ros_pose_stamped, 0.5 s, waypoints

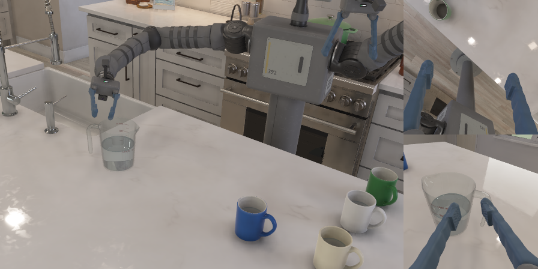R 667 -437 147, 78 56 -28, 62 -75 24, 36. L 416 262 429, 0 -1 -100, 46 -89 1, 124. Camera 1702 436 789, -79 -39 -47, -46 88 6
right_pose: {position: {x: 0.6667, y: -0.4368, z: 0.1469}, orientation: {x: -0.724, y: -0.338, z: -0.592, w: 0.110}}
right_gripper: {position: 0.0360}
left_pose: {position: {x: 0.4163, y: 0.2618, z: 0.4294}, orientation: {x: 0.972, y: 0.235, z: 0.000, w: 0.003}}
left_gripper: {position: 0.1240}

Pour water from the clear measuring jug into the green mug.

right_pose: {position: {x: 0.6913, y: -0.4483, z: 0.1051}, orientation: {x: -0.761, y: -0.160, z: -0.618, w: 0.115}}
